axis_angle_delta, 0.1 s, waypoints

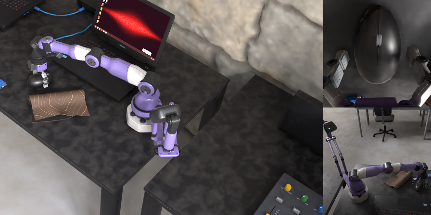R 423 -223 751, 0 0 -100, -49 87 0, 82. Camera 287 1290 2234, -18 -66 -73, -98 13 12

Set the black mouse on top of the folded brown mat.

position: 0.0 0.0 0.0; rotation: -0.02 -0.83 -0.55 0.2; gripper: 5.0
